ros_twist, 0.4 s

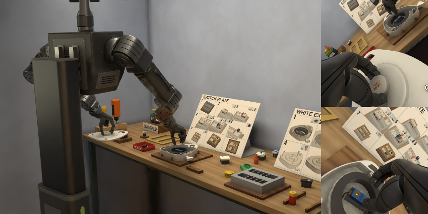R 589 -27 81, 5 -3 -100, 97 -23 6, 30, tips 12 18 104, 20 61 106, 5 60 105, -8 34 55, -18 33 50. L 336 227 152, 0 0 -100, -98 20 0, 33, tips 12 -14 104, 20 -59 106, 5 -61 105, -8 -36 47, -18 -35 43. Base. Camera -996 -1270 669, 75 64 -20, 65 -76 -3

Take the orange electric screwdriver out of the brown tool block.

right_twist: {linear: {x: -0.003, y: -0.002, z: 0.073}, angular: {x: 0.00, y: 0.00, z: 0.10}}
right_gripper: {position: 0.035}
right_thumb: {thumb_x: 0.000, thumb_y: -0.013, thumb_z: 0.000}
right_index: {index_x: 0.000, index_y: 0.012, index_z: 0.000}
right_middle: {middle_x: 0.000, middle_y: 0.014, middle_z: 0.000}
right_ring: {ring_x: 0.000, ring_y: 0.000, ring_z: 0.002}
right_little: {little_x: 0.000, little_y: 0.000, little_z: 0.000}
left_twist: {linear: {x: 0.073, y: -0.074, z: -0.013}, angular: {x: 0.00, y: 0.00, z: 0.00}}
left_gripper: {position: 0.018}
left_thumb: {thumb_x: 0.000, thumb_y: 0.000, thumb_z: 0.000}
left_index: {index_x: 0.000, index_y: 0.000, index_z: 0.000}
left_middle: {middle_x: 0.000, middle_y: 0.000, middle_z: 0.000}
left_ring: {ring_x: 0.000, ring_y: 0.000, ring_z: 0.000}
left_little: {little_x: 0.000, little_y: 0.000, little_z: 0.000}
cmd_vel: {linear: {x: 0.000, y: 0.000}, angular: {z: 0.000}}
